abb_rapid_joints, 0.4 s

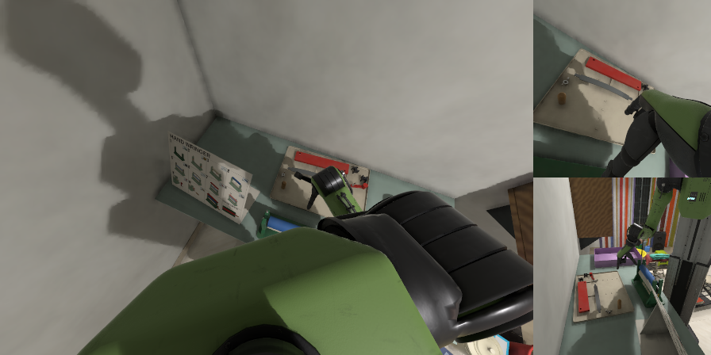R joints -22 22 133 -103 61, 280 -270 203, -22 18 -96, 57 -77 -28, 72, tips 15 -12 123, 15 105 124, 6 44 74, -10 40 66. Torso joints 879. Base. Camera 109 -18 853, 42 -13 -90, -29 -96 0
MoveAbsJ [-21.7,21.9,132.5,-102.6,61.3], vmax, fine, tool0;
g_MoveTo 71.7;
Set_thumb [14.7,-12.1,123.0];
Set_index [15.2,105.4,123.8];
Set_middle [6.3,43.8,74.3];
Set_ring [-9.8,40.3,65.7];
Set_torso [879.2];
Set_base [0.0,0.0,0.0];

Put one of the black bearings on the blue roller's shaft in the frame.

MoveAbsJ [-21.4,22.0,133.4,-103.8,61.2], vmax, fine, tool0;
g_MoveTo 71.6;
Set_thumb [14.7,-12.3,123.3];
Set_index [15.1,105.5,123.8];
Set_middle [6.2,43.9,74.3];
Set_ring [-9.9,40.7,65.2];
Set_torso [833.2];
